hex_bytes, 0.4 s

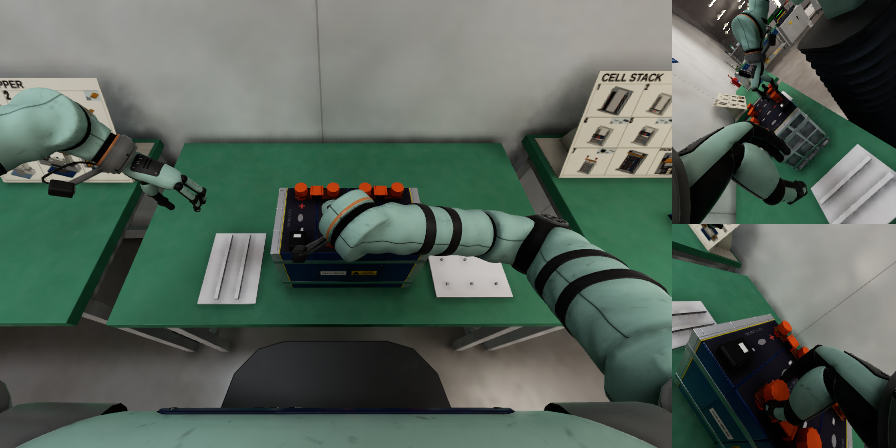R -6 467 277, 0 100 0, -19 0 98, 13, tips 12 21 104, 13 56 105, 5 37 53. L -292 423 315, 0 100 0, -100 0 -1, 38, tips 13 -14 104, 18 -65 105, 3 -65 105. Base. Head 0 54. Camera 705, 0 84 54, 100 0 0

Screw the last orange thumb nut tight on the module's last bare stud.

83686480D800804818FBA7F67358327E88C48378008008008047FB7FD800800800873800800800800800800800800800800800800800800
